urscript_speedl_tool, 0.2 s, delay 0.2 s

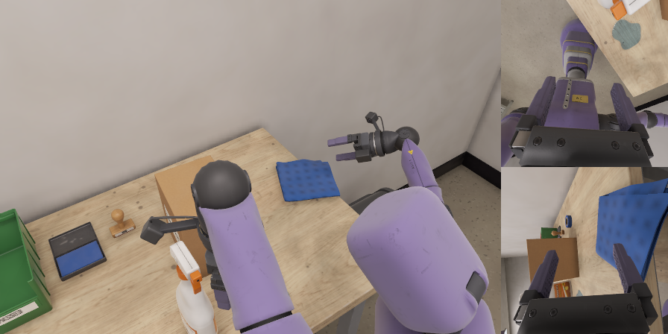R 207 727 858, -91 36 22, 41 88 24, 68. L -44 509 329, 0 100 0, 23 0 97, 68. Camera 844, -2 67 74, 100 3 0

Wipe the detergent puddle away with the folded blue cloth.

speedl(in_tool([-0.016, 0.146, 0.030, 0.03, 0.06, 0.13]), a=5) # right
rq_move(2) # right
speedl(in_tool([0.000, 0.000, 0.000, 0.00, 0.00, 0.00]), a=5) # left
rq_move(0) # left
